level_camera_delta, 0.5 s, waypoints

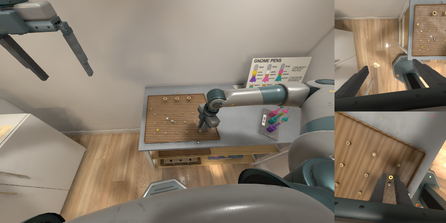R 211 606 340, 0 100 0, 31 0 -95, 24. L -327 209 321, 0 100 0, 98 0 18, 128. Base. Camera 1458, 0 79 62, 100 0 0

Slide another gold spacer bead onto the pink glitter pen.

R499512498 L500500500 B500500500
